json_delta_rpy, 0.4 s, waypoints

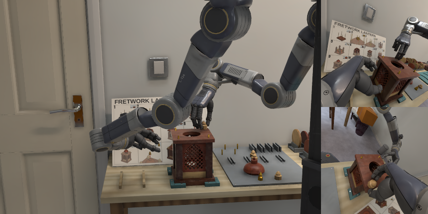R 487 -43 189, 0 0 -100, -21 98 0, 34, tips 15 22 124, 24 71 125, 6 71 126, -10 40 66, -21 39 59. L 502 165 144, -35 -80 -49, -84 51 -22, 51, tips 15 -14 125, 24 -80 126, 6 -80 126, -10 -40 66, -21 -39 59. Base. Camera -661 887 581, 82 -53 -21, -54 -84 -3

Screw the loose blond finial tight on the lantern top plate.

{"right": {"position": {"x": -0.4, "y": -0.9, "z": 0.4}, "rotation": {"roll": -0.2, "pitch": 0.4, "yaw": 13.4}, "thumb": {"thumb_x": -0.1, "thumb_y": -0.1, "thumb_z": 0.0}, "index": {"index_x": 0.0, "index_y": 0.1, "index_z": 0.0}, "middle": {"middle_x": 1.0, "middle_y": 0.3, "middle_z": -0.1}, "ring": {"ring_x": -0.1, "ring_y": 0.1, "ring_z": -0.7}, "little": {"little_x": 0.3, "little_y": 0.0, "little_z": 0.1}}, "left": {"position": {"x": -0.2, "y": 0.5, "z": 0.0}, "grip": 0.54, "thumb": {"thumb_x": -0.1, "thumb_y": -0.2, "thumb_z": 0.0}, "index": {"index_x": 0.0, "index_y": -0.2, "index_z": 0.0}, "middle": {"middle_x": -0.1, "middle_y": 0.1, "middle_z": -0.1}, "ring": {"ring_x": 0.0, "ring_y": -0.1, "ring_z": 0.0}, "little": {"little_x": 0.2, "little_y": 0.1, "little_z": 0.0}}, "base": {"forward": 0.2, "left": -0.3, "turn_left": 0.0}}
